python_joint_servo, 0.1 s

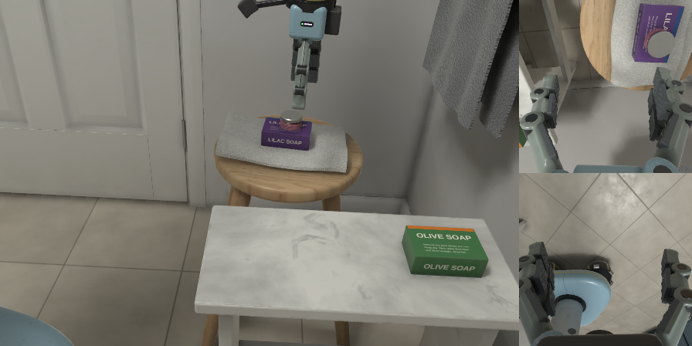R joints 52 0 39 0 -87 0, 628 -243 677, -1 0 -100, 0 -100 0, 104. L joints -65 89 81 114 -22 12, 152 664 615, 0 -1 -100, -62 78 0, 90. Torso joints 359. Camera 645 97 955, -60 58 -56, 68 73 4
right.servo_j([0.913, 0.003, 0.682, 0.003, -1.522, -0.003])
right.gripper.move(0.104)
left.servo_j([-1.141, 1.560, 1.410, 1.987, -0.386, 0.215])
left.gripper.move(0.090)
torso.move(0.359)

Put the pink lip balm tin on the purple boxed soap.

finish()
